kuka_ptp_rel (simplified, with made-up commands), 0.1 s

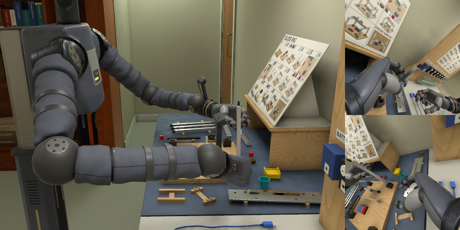R joints 20 62 -29 91 116 -48 17, 520 -273 943, -16 87 -47, 97 4 -24, 36, tips 15 22 124, 24 72 125, 6 73 125, -10 40 66, -21 39 60. L joints 41 21 -60 93 22 -14 103, 578 -113 1011, 4 -98 -18, -100 -2 -8, 6, tips 15 -38 122, 23 -60 124, 6 -59 123, -10 -43 56, -22 -42 51. Torso joints 730. Base. Camera 362 -1112 1362, 1 95 -30, 100 -2 -2

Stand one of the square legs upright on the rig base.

R: GRIP(35.6)
L: PTP_REL {A1 0.13, A2 0.07, A3 -0.17, A4 -0.07, A5 0.09, A6 0.19, A7 -0.06}
L: GRIP(0.0)
